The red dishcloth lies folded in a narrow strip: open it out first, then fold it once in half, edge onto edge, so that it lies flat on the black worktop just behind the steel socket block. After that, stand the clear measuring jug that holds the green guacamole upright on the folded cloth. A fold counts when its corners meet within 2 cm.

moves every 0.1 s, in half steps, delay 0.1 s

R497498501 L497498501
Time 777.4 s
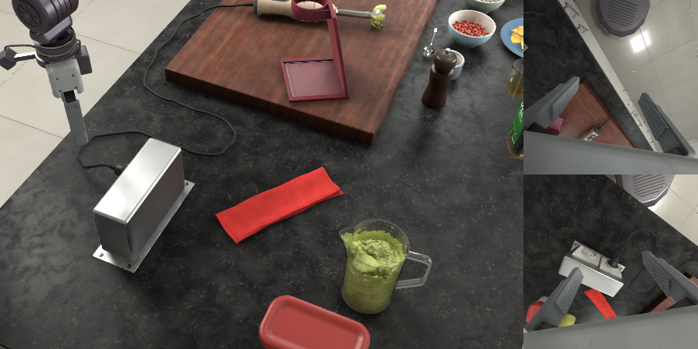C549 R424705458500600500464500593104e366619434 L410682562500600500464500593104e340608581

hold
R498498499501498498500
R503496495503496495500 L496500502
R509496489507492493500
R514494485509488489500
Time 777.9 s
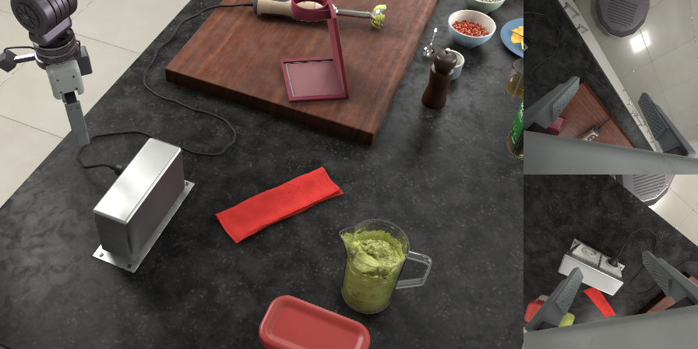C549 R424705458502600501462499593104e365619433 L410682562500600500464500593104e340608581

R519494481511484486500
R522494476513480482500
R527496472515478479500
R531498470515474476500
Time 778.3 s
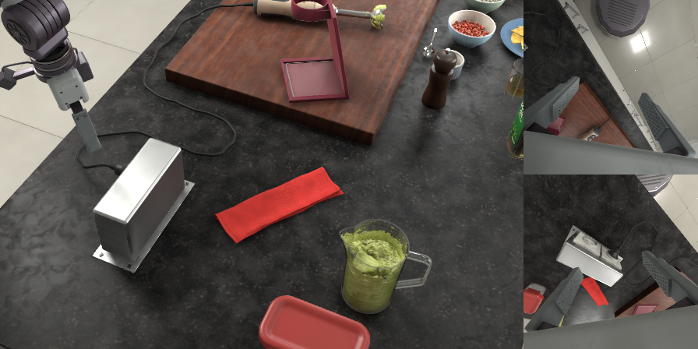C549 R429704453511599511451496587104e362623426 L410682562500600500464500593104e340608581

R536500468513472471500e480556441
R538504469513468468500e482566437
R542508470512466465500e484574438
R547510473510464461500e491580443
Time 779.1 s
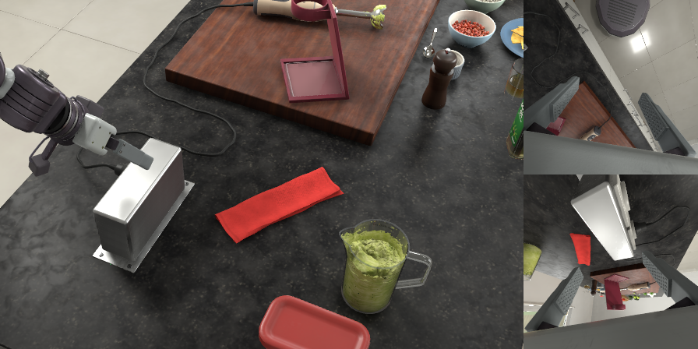C549 R449709442543581539417519553104e355652402 L409682562500600500464500593104e340609581

R576522521490456447500e540604478
R585518538485454444500e554602489
R589512555482454442500e564592502
R592502571476454440500e578580515
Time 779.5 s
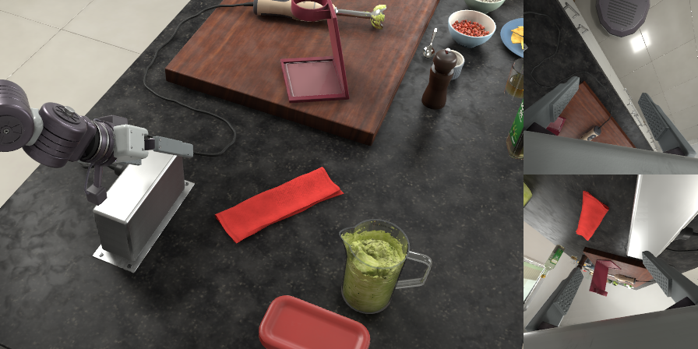C549 R465713447556566550418553523104e363673397 L410682562500600500464500593104e340608582

R591492584471456440500e583568525
R586484593467458440500e587554537
R577484592462460444500e584534543 Le507502497
R566488583459466451500e576516545
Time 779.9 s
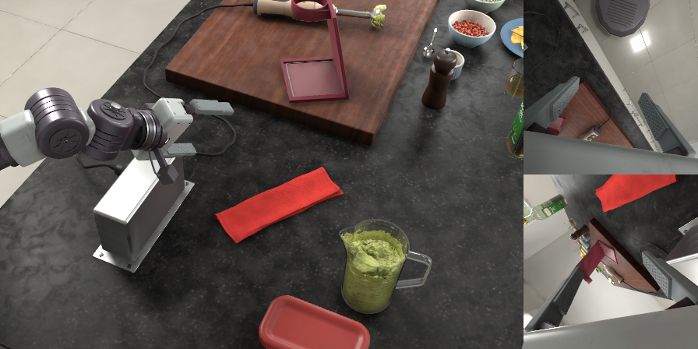C549 R484712464563552557445582486104e379687402 L410682562500600500464500593104e340608582

R559484576455466456500e576496549 Le508502498
R551490569451470461500e568484549 Le507504497
R542492550452474468500e554474543
R536494534450478471500e546468540
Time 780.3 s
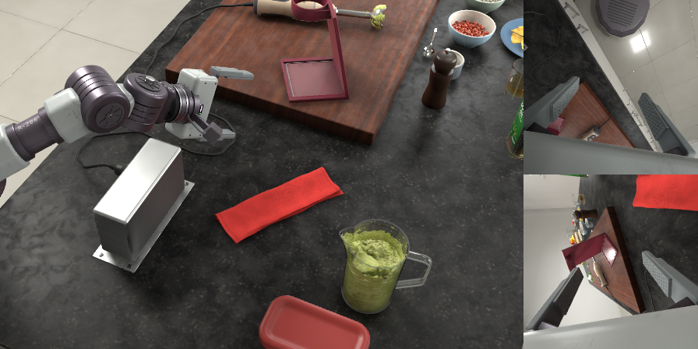C549 R496711478565552556475584451104e393687411 L410682562500600500464500593104e341608582

R528494515451482477500e538458538
R523496498450486481500e528458531
R521492485452488482500e521456527
R519488477454490483500e514456523
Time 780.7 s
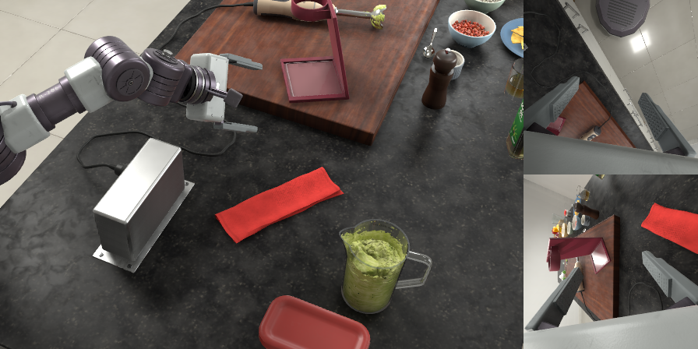C549 R502710481566558547494567426104e401679418 L410682562500600500464500593104e340609582

R517482468455492486500e511450523
R516476463456492487500e508452521
R515472457458494488500e505454519
R512470454462496489500e503456518
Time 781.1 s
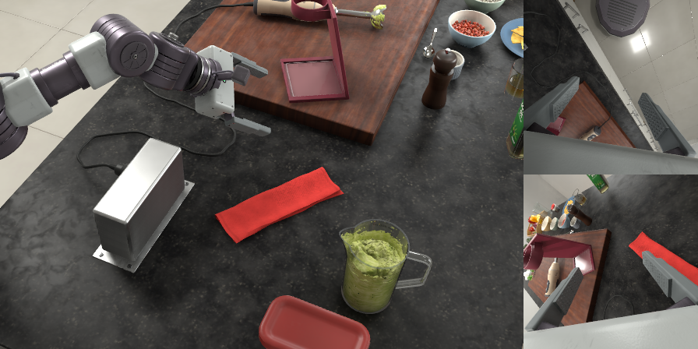C549 R506708474570564532505540409104e403670422 L410682562500600500464500593104e341608582

R509466454464498490500e499460516
R506466457470498491500e499466513
R505468461474500493500e497468512
R503474464477500495500e498474511
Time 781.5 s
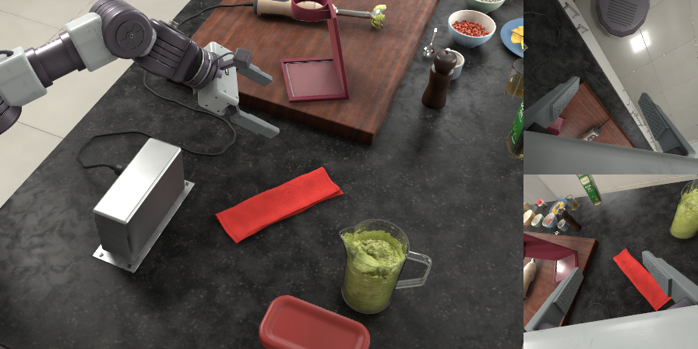C549 R509702465574565518510516402104e402662424 L410682562500600500464500593104e340609582

R501476472482500496500e499480509
R498482477486500496500e499486506
R498486485490502496500
R498492492
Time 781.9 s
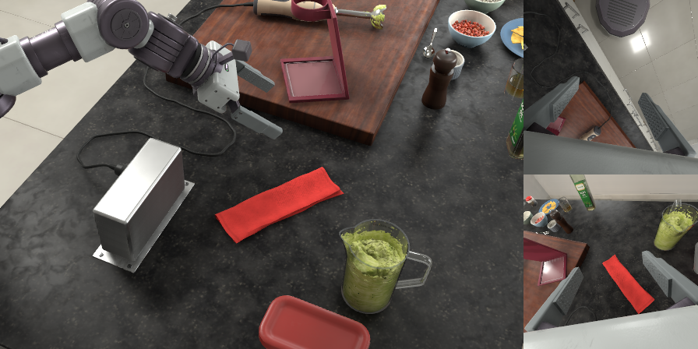C549 R510697458576564509510501401104e401658425 L410682562500600500464500593104e341609582

hold
hold
hold
hold
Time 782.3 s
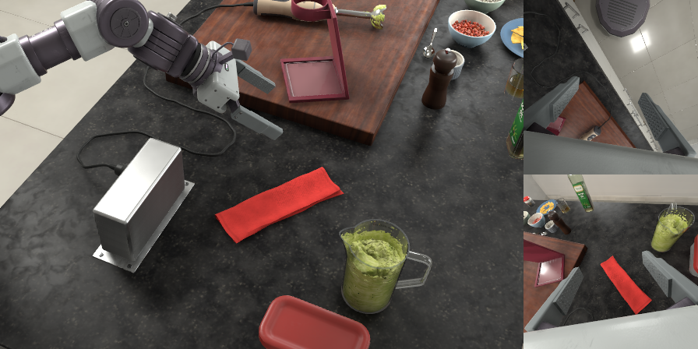C549 R510697457576564507509500400104e400657425 L410682562500600500464500593104e340609582

hold
R493496503
R492494502
R493494503
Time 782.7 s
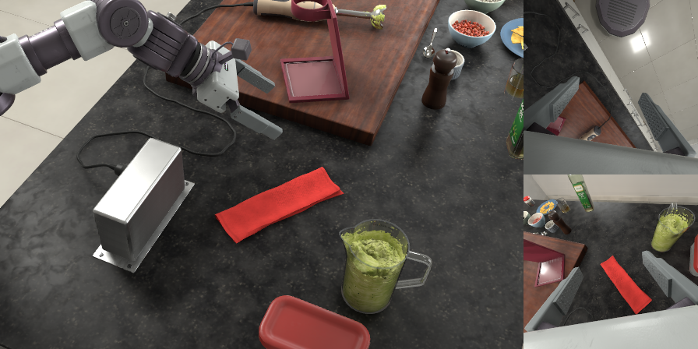C549 R510697457576564507510500400104e400657425 L410682562500600500464500593104e340609582

hold
hold
R497504501499498502486
R505540503498496508500e518520509
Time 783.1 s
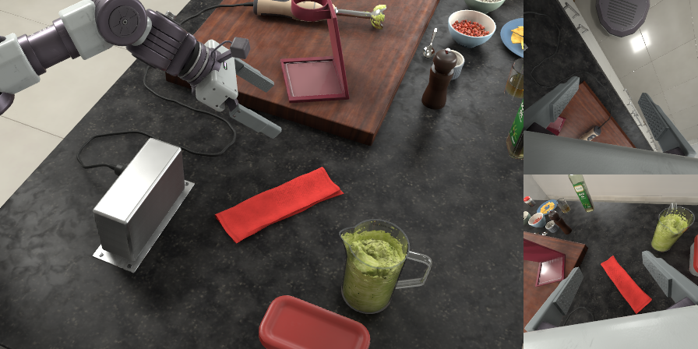C549 R509696458576564508510500400104e400657425 L410682562500600500464500593104e340609582

R512578503497492512475
R518604504497490517500
R521608504497490517477
R518606504497490517500
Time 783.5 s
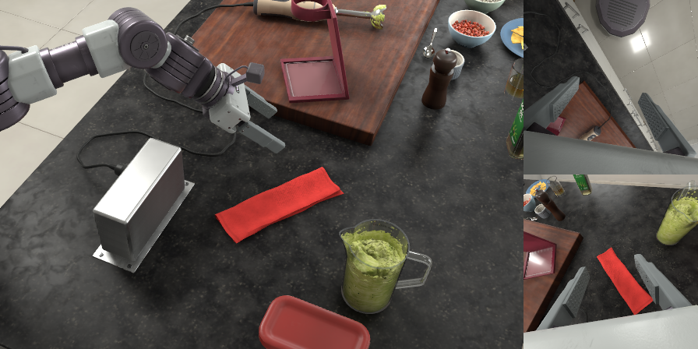C549 R512710458571570510514500401077e405662427 L410682562500600500464500593104e341608582

R517602503497490517480
R516602505497490517500
R516602505497490517477
R517604503497490517500
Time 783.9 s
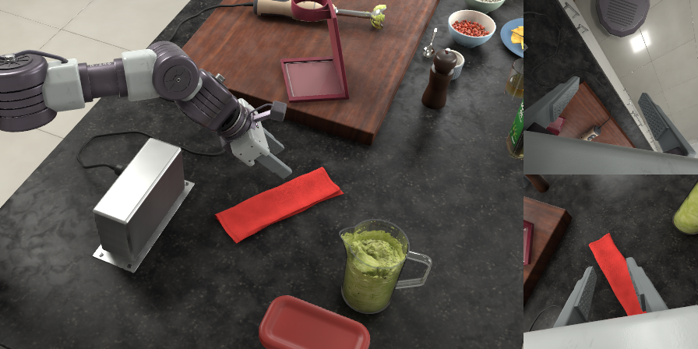C549 R516731459560579513521500402050e413668435 L409682562500600500464500593104e340608582

R517598503498492515500
R508562502496494510500
R501522503498498503500
hold
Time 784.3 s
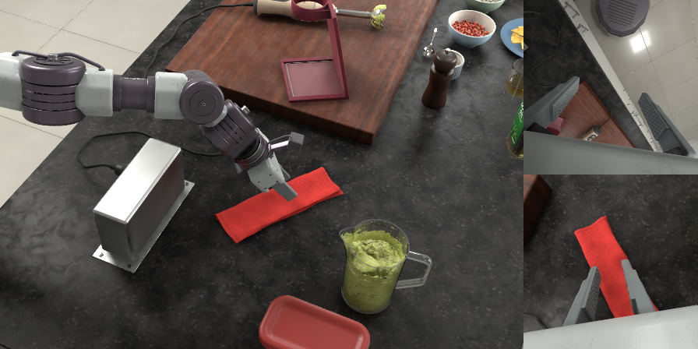C549 R520751459551585514527500404035e421677447 L410682562500600500464500593104e340608582

hold
hold
hold
R497500501
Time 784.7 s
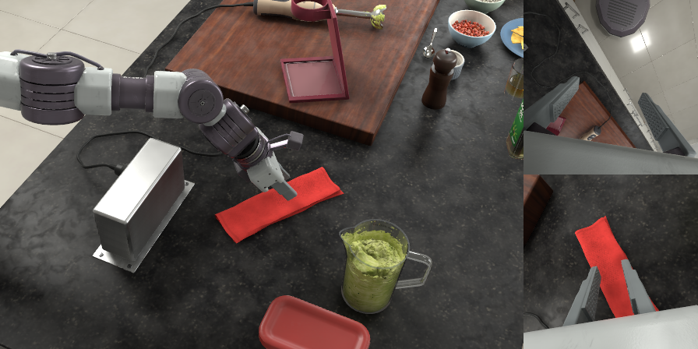C549 R520750459551585514527500404035e421677447 L409682562500600500464500593104e340608582

R497500501
hold
hold
hold
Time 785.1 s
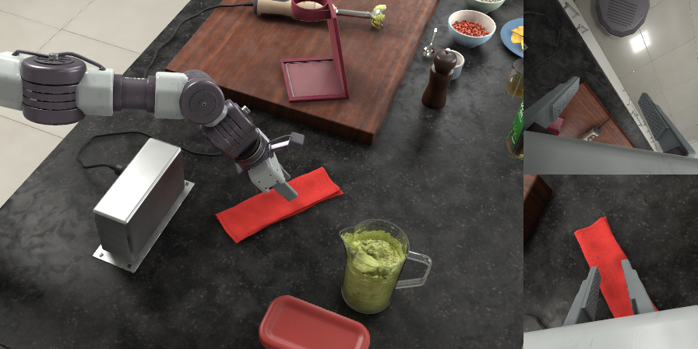C549 R520751459551585514527500404035e421678448 L410682562500600500464500593104e340608582

R496502500
R494506499
R492508498
R492508498
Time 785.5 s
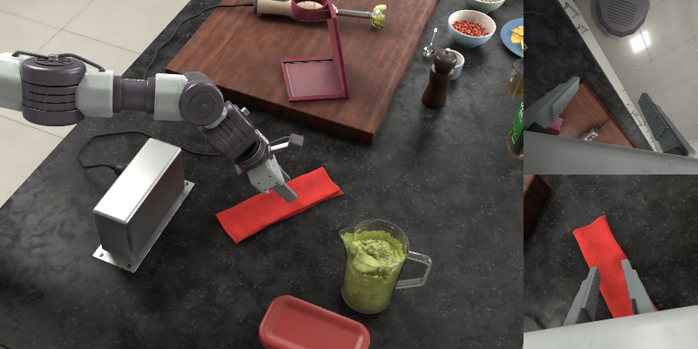C549 R520752459551585514527500404035e421678448 L410682562500600500464500593104e340608582

R492508498
R491508499
R491506499
R492506498
